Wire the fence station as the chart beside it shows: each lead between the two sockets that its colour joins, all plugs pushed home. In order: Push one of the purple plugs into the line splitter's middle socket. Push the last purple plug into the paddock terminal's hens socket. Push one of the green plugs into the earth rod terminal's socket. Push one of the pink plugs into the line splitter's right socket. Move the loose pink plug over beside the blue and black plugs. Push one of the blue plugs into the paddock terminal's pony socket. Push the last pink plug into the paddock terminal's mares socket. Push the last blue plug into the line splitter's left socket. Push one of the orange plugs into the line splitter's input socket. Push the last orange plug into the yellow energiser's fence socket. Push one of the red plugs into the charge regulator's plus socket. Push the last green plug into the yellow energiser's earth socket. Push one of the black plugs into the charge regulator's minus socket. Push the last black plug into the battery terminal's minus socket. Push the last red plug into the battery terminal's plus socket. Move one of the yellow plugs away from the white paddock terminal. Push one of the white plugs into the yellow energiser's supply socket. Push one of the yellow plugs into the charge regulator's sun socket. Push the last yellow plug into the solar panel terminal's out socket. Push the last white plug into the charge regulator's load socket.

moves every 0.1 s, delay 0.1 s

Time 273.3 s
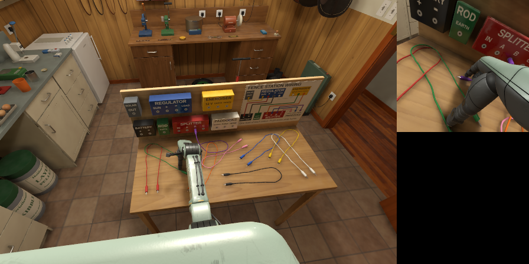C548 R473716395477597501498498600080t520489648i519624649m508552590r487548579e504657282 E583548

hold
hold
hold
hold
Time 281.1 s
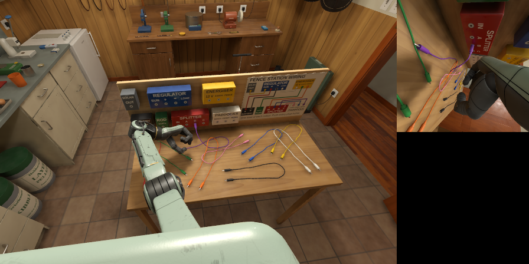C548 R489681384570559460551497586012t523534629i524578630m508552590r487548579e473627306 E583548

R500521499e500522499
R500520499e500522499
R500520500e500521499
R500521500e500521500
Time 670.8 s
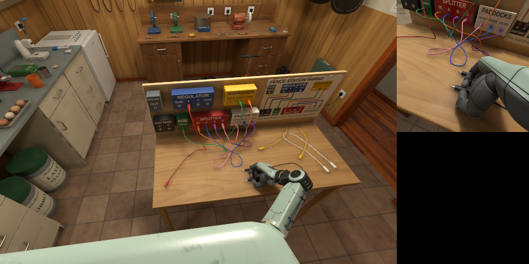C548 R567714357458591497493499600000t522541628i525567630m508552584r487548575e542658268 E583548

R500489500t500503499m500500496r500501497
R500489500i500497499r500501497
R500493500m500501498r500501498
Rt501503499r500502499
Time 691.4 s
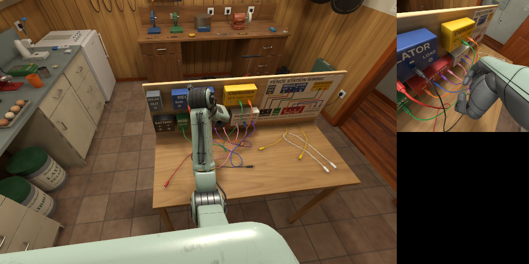C548 R514650397478595524592512537011t522535629i523577631m508553590r487548579e506643301 E583548

R514509484496487491500
R515510484497487492500
R517511485497487492500
R520513487496487491500
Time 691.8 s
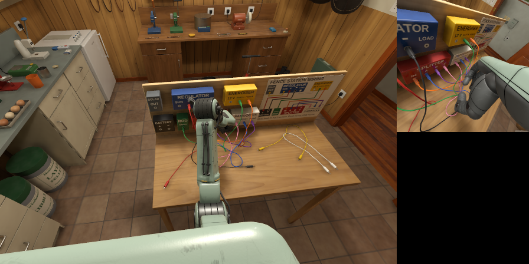C548 R520654389487598515584502555011t522535629i523577631m508553590r487548579e508649295 E583548

R522514488496487491500
R523515488497487492500
R525517488497487492500
R525519489497487492500
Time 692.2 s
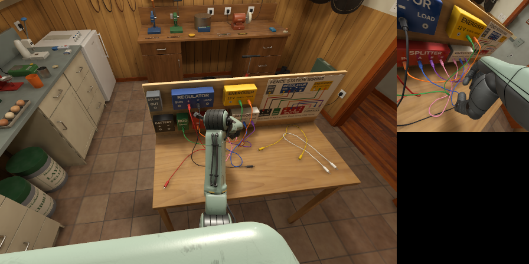C548 R531661383498600508571496571011t522535629i523577631m508553590r487548579e512654287 E583548

R526519490497488491500
R526520491497488491500
R525521491497487492500
R525522492497487492500
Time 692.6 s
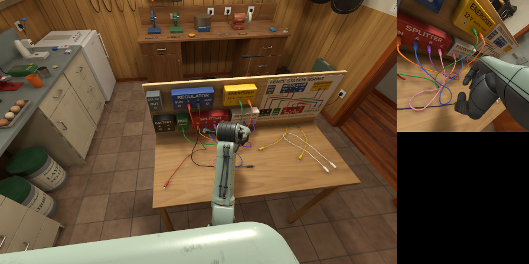C548 R543670378510599503555492583011t522535629i523577631m508553590r487548579e516658279 E583548

R526522493497487491500
R525524494497487491500
R523524496497487492500
R522526497497487492500
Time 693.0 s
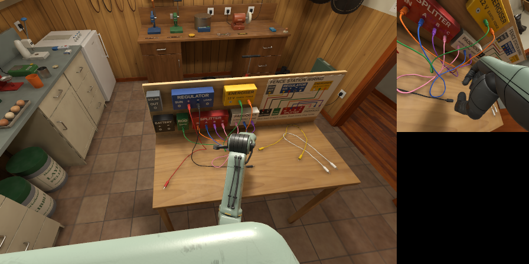C548 R555680374522598501535491593011t522535629i523577631m508553590r487548579e519661272 E583548

R520527498497487491500
R518529499497487491500
R515530501497488491500
R513531502498488492500
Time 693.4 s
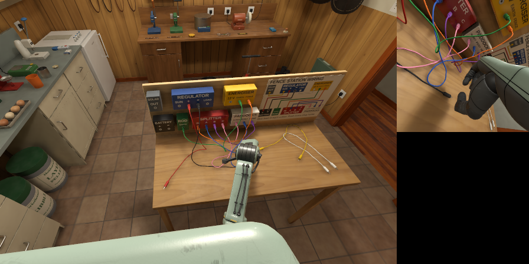C548 R565692373535594501515493599011t522535629i523577631m508553590r487548579e520663267 E583548

R511529502498489493500
R508524502498491494500
R505519503499493496500
R503513503500496497500
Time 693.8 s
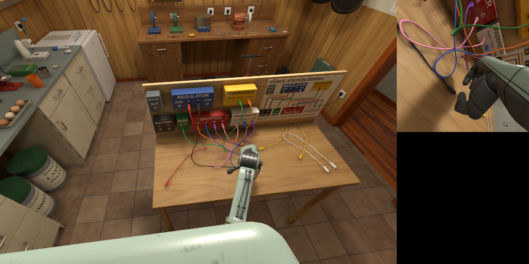C548 R570704374543590503499497600011t522535629i523577631m508553590r487548579e521664265 E583548

R502507502500498498500
R500503501
R500501500500499500500
hold
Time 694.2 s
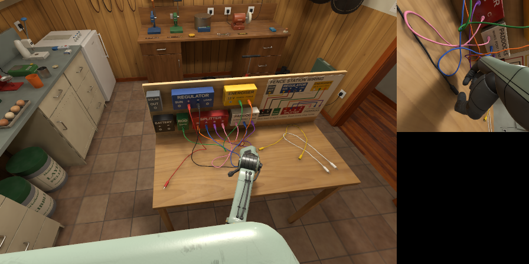C548 R571707375545589504496497600011t522535629i523577631m508553590r487548579e521664265 E583548

hold
R500502500
R499505501
R499509501
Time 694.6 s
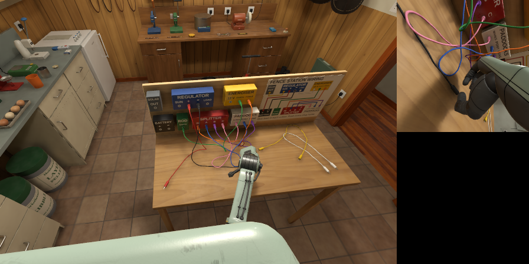C548 R571708375545589505495497600011t522535629i523577631m508553590r487548579e521664265 E583548

R499512501
R498514501
R498513501500500499500
R499510501
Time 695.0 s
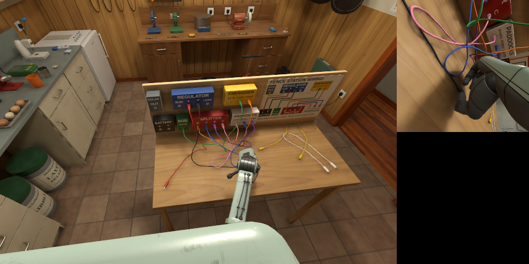C548 R570713376545589504495497600011t522535629i523577631m508553590r487548579e521664264 E583548

R499506500
hold
hold
Rt500502500i500499500
Rt500505500i500496500
